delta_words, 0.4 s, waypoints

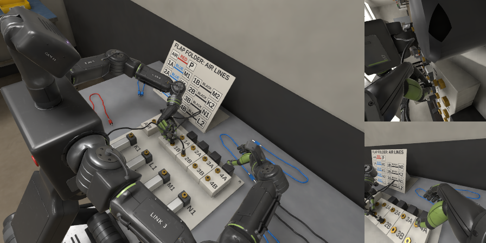R 230 668 497, -52 73 44, 64 -1 76, 60, tips 15 10 125, 21 84 125, 4 85 125, -12 85 122, -28 87 110. L -3 750 638, 40 48 -78, 89 -3 45, 1, tips 15 -36 124, 16 -57 125, 7 -45 63, -10 -43 56, -22 -42 51. Base. Camera 826, 4 71 70, 100 -6 0

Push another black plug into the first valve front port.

R right 0 open 1t500500500i500500500m500500500r500500500 L right 1 down 3 near 1 tipaway 7 tipleft 3 close 1t504469485i507531483m500500500r500500500l500500500 B500500500
